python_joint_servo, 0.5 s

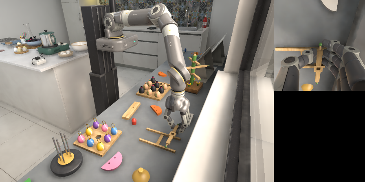R joints 8 78 -42 66 -108 -60 136, 658 -357 870, 5 -3 -100, 100 2 5, 11, tips 0 -17 176, 30 15 178, 0 17 179, -30 17 178. Torso joints 920. Base. Camera 840 -1044 1451, -45 76 -48, 87 49 -3
arm.servo_j([0.147, 1.368, -0.740, 1.153, -1.881, -1.048, 2.379])
arm.gripper.move(0.011)
arm.move_thumb(0.000, -0.017, 0.176)
arm.move_index(0.030, 0.015, 0.178)
arm.move_middle(0.000, 0.017, 0.179)
arm.move_ring(-0.030, 0.017, 0.178)
torso.move(0.920)
base.move(0.000, 0.000, 0.000)

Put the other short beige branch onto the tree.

arm.servo_j([0.059, 1.129, -0.728, 1.488, -1.907, -0.970, 2.040])
arm.gripper.move(0.000)
arm.move_thumb(0.000, -0.007, 0.172)
arm.move_index(0.030, 0.012, 0.176)
arm.move_middle(0.000, 0.011, 0.177)
arm.move_ring(-0.030, 0.013, 0.176)
